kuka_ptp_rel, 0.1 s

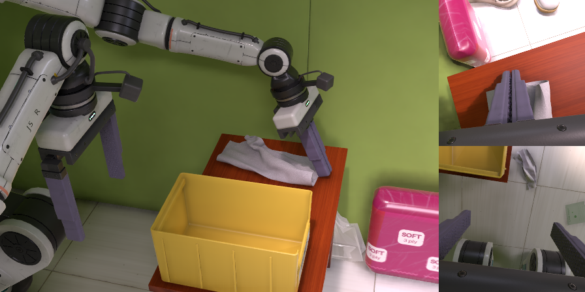R joints 61 3 -65 100 63 -115 84, 371 32 553, 0 0 -100, 0 -100 0, 128. L joints 51 31 -40 38 57 -56 -16, 664 405 368, 40 -7 -91, -17 -98 0, 2. Torso joints 10. Camera 752 -518 1107, -26 76 -59, 96 28 -6

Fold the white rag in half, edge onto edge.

L: PTP_REL {A1 0.92, A2 -0.49, A3 0.35, A4 -2.46, A5 0.53, A6 0.36, A7 -1.94}
L: GRIP(6.0)
